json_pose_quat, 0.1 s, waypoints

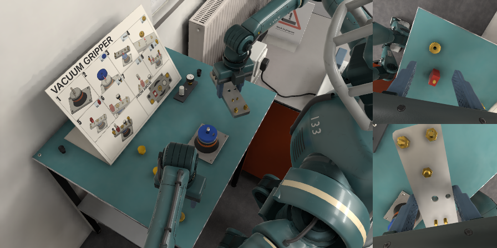R 398 -119 114, 0 0 -100, -55 -84 0, 56. L 307 258 116, 0 0 -100, 96 28 0, 60. Base. Camera 121 498 892, 33 -46 -82, -81 -59 1
{"right": {"position": [0.398, -0.119, 0.114], "rotation": [0.000, 0.958, -0.286, -0.001], "gripper": 0.056}, "left": {"position": [0.307, 0.258, 0.116], "rotation": [0.001, -0.598, -0.801, -0.002], "gripper": 0.060}, "base": [0.000, 0.000, 0.000]}

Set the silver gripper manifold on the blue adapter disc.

{"right": {"position": [0.392, -0.070, 0.124], "rotation": [0.001, 0.905, -0.425, -0.001], "gripper": 0.046}, "left": {"position": [0.307, 0.261, 0.113], "rotation": [0.002, -0.482, -0.876, -0.001]}}
